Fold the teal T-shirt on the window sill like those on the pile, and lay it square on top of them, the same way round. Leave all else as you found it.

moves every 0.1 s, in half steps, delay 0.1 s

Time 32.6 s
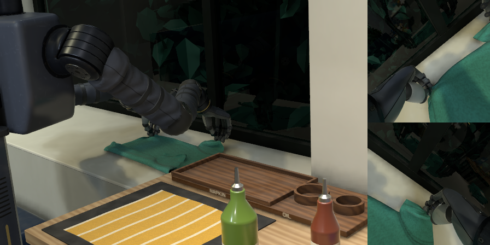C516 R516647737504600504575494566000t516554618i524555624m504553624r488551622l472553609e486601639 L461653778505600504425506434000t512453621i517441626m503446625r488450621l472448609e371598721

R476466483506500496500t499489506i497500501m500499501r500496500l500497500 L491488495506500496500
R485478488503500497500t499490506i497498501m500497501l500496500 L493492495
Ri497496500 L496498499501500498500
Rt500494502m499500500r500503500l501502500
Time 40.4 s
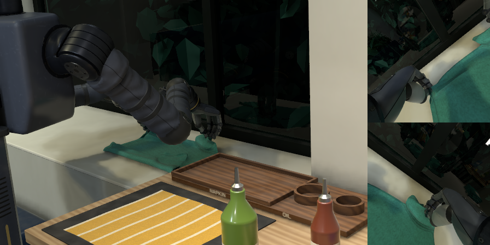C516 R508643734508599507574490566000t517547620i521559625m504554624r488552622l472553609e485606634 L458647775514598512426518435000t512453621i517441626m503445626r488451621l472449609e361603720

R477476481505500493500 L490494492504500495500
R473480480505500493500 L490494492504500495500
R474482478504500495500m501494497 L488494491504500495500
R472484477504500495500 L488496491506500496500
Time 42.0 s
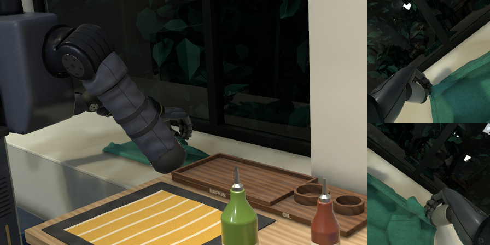C516 R486638715526594523570465562000t517547620i521560625m504554624r488552622l472553609e481618612 L448646768528593525431538439000t512453621i517441626m503445626r488451621l472449609e343611712

R479522482504500495500e492508480 L492508493506500496500
R482522485507500494500e494506481 L491508495506500496500
R484524486507500494500 L491506495504500495500
R487524489505500493500 L493506495504500495500
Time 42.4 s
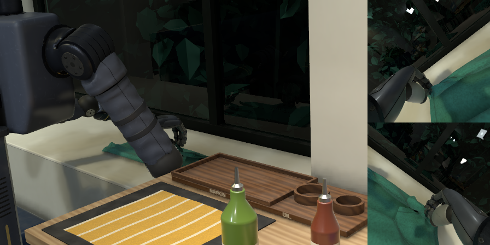C516 R482643711530591527569460561000t517547620i521560625m504554624r488552622l472553609e479620608 L447647767531591528432542440000t512453621i517441626m503445626r488451621l472449609e341614709

R489522490504500495500 L495508496504500495500
R491518495504500495500 L497506497
R495518496503500497500 L499506497501500496500
R497514497503500497500 L500504500
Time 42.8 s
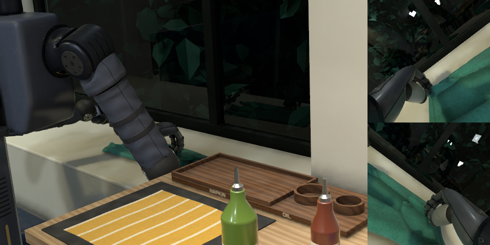C516 R480647710534589530567455559000t517547620i521560625m504554624r488552622l472553609e476621605 L446649766534589530433545441000t512453621i517441626m503445626r488451621l472449609e339615706

R499508497 L498504499503500499500
R498504499
hold
hold
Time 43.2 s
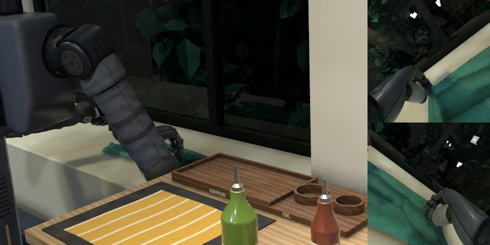C516 R480649709535589531566454559000t517547620i521560625m504554624r488552622l472553609e476622604 L446649766535588531434547442000t512453621i517441626m503445626r488451621l472449609e339616705

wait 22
R502496501 L502496501
R504490501 L503494503
R507486505 L504490506501500498500
R509482505 L506488507
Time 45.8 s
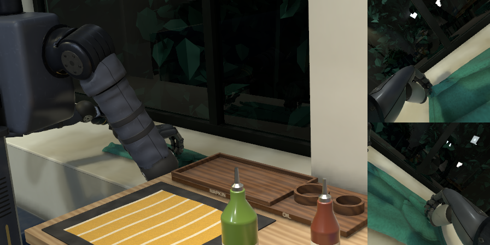C516 R480648709535589531566454559000t517547620i521560625m504554624r488552622l472553609e476622604 L446648767535588531434547442000t512453621i517441626m503445626r488451621l472449609e339616705

R510480508 L507488509501498498500
R512482509 L509490510
R512486509 L511492510503500499500
R512488509 L511494510
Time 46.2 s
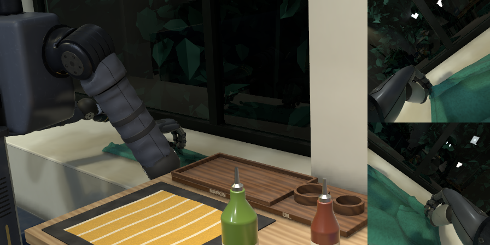C516 R482644711535589531566454559000t517547620i521560625m504554624r488552622l472553609e477621605 L448646769536588532435548442000t512453621i517441626m503445626r488451621l472449609e341615706

R515486512 L512496513501500498500
R518486515e514492514 L512496513501500496500
R518490515e514490514 L511498510
R517492513
